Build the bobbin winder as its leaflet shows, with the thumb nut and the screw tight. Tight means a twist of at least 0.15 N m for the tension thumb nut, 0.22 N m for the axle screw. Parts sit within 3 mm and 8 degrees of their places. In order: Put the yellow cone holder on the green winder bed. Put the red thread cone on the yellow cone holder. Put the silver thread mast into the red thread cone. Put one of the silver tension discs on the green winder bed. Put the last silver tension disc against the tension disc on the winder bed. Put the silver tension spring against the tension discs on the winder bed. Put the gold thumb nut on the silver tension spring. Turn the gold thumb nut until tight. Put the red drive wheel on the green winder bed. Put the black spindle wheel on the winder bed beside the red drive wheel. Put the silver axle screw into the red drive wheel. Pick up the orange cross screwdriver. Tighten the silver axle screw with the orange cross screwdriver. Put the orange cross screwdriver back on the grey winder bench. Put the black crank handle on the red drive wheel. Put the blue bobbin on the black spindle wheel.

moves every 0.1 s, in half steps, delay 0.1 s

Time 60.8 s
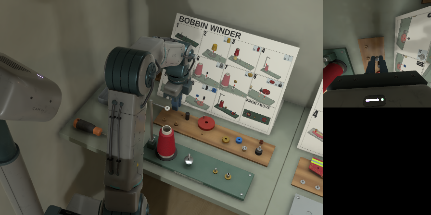C546 R517748491494600502544501590011e489648414

R551470402
R547484385
R534490377
R518492374
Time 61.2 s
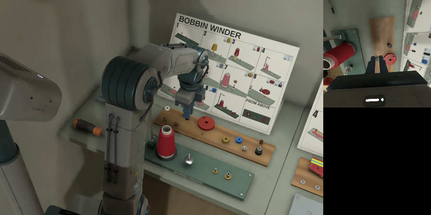C546 R527742471494600502544501590011e489643396

R501492378
R491496392
R488506411
R489516442
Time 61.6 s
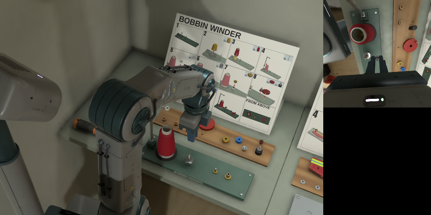C546 R527741447494600502544500590011e486642376

R494520470
R498516489
R499510498
hold
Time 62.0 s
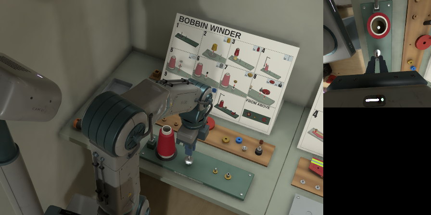C546 R526744441494600502544501590011e486642374

R498500501
hold
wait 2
R500502500
hold
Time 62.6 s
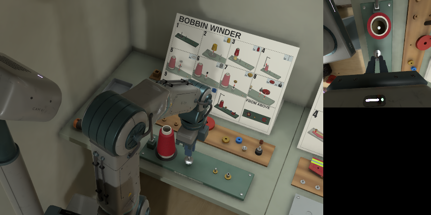C546 R526745441494600502544501590011e486642374

R499504498
R499504498
R499506498
R500506500
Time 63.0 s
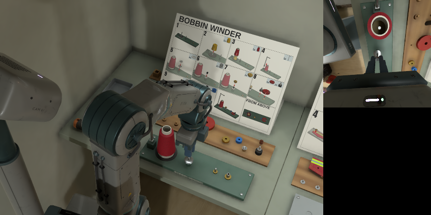C546 R526745441494600502544501590011e486642374

R500506500
R500506500
R502508499
R502510499
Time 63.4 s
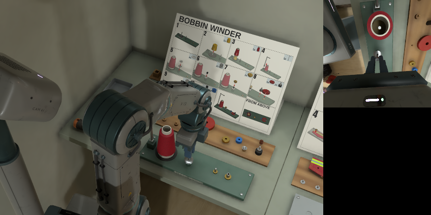C546 R526747441494600502544501590011e486642375

R500510500
R498510501
R498508501
R500510500
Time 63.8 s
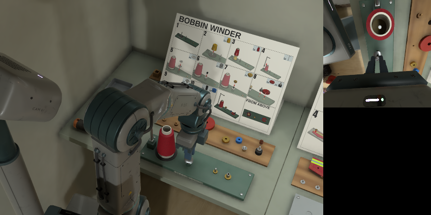C546 R526749441494600502544501590011e486642376

R500510500
R500510500
R500510500
R500510500
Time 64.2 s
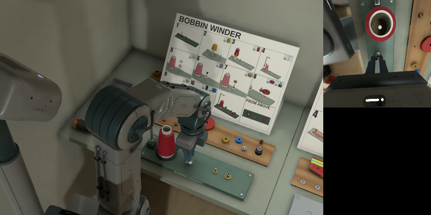C546 R526751441494600502544501590011e487642378

R500508500
hold
hold
hold
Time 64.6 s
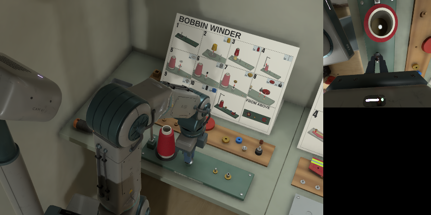C546 R526752441494600502544501590011e487642379

R500500500500500500526
hold
hold
hold
R500492500
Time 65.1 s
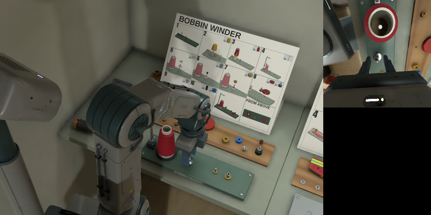C546 R526752441494600502544501590037e487642379

R500478500
R501466502
R506458505
R522460519
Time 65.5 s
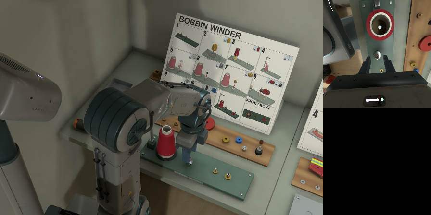C546 R526746442494600502544501590037e486642375

R546470539
R569482557
R584492569
R589502572
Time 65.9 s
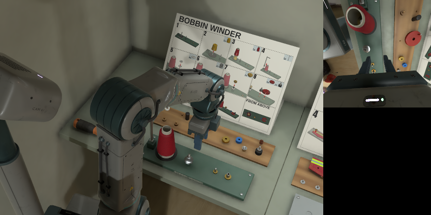C546 R539741452494600501544501590037e490642389

R587514574
R576528564
R558542550
R537548533e523524565
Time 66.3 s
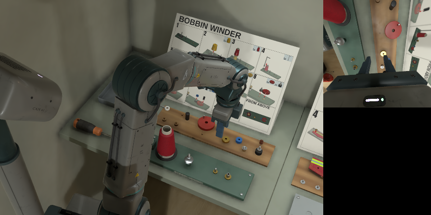C546 R554747465494600501544502590037e497647409

R519544516
R506530505
R502516499
hold
